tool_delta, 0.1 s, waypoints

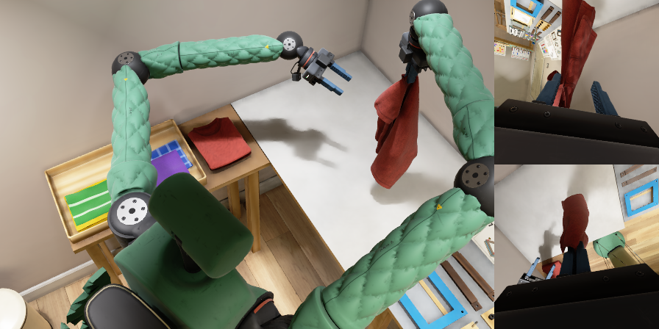R 414 1065 1032, 0 100 -1, 28 -1 -96, 3. L 257 1206 1146, 80 39 -45, 50 -4 87, 55. Base. Camera 1620, -3 82 57, 100 4 0

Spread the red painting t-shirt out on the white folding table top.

R498499498501500525501 L499497516492494496500 B500500500
